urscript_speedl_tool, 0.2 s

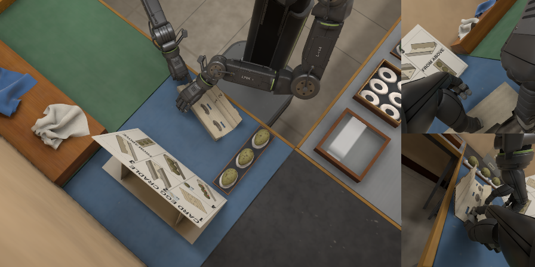R -61 1412 694, 2 100 -2, 48 -3 -87, 0, tips 28 66 79, 24 92 102, 5 34 54, -8 32 49, -18 31 46. L -45 1384 579, -14 99 -10, 81 17 56, 44, tips 12 -9 104, 18 -66 105, 3 -66 106, -11 -66 102, -23 -68 92. Base. Camera 1419, 1 95 31, 100 -1 0

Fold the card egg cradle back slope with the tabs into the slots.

speedl(in_tool([0.000, 0.000, 0.000, 0.00, 0.00, 0.00]), a=5) # right
rq_move(255) # right
set_thumb([0.000, 0.000, 0.000]) # right
set_index([0.000, 0.000, 0.000]) # right
set_middle([0.000, 0.000, 0.000]) # right
set_ring([0.000, 0.000, 0.000]) # right
set_little([0.000, 0.000, 0.000]) # right
speedl(in_tool([0.000, 0.000, 0.000, 0.00, 0.00, 0.00]), a=5) # left
rq_move(166) # left
set_thumb([0.000, -0.008, 0.000]) # left
set_index([0.000, 0.000, 0.000]) # left
set_middle([0.000, 0.000, 0.000]) # left
set_ring([0.000, 0.000, 0.000]) # left
set_little([0.000, 0.000, 0.000]) # left
set_base([0.000, 0.000, 0.00])
